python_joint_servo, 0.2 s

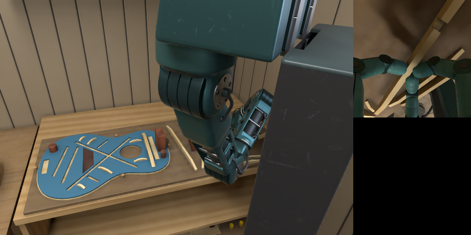R joints 93 23 95 37 -98 125, 119 -443 43, 0 0 -100, -90 44 0, 8, tips 0 -17 136, 9 5 134, -8 5 135. Torso joints 696. Base. Camera -124 366 665, 47 -71 -52, -83 -56 0
arm.servo_j([1.629, 0.402, 1.667, 0.641, -1.719, 2.182])
arm.gripper.move(0.008)
arm.move_thumb(0.000, -0.017, 0.136)
arm.move_index(0.009, 0.005, 0.134)
arm.move_middle(-0.008, 0.005, 0.135)
torso.move(0.696)
base.move(0.000, 0.000, 0.000)

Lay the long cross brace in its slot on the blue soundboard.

arm.servo_j([1.626, 0.402, 1.675, 0.641, -1.725, 2.188])
arm.gripper.move(0.000)
arm.move_thumb(0.000, -0.008, 0.131)
arm.move_index(0.005, 0.001, 0.131)
arm.move_middle(-0.002, -0.001, 0.130)
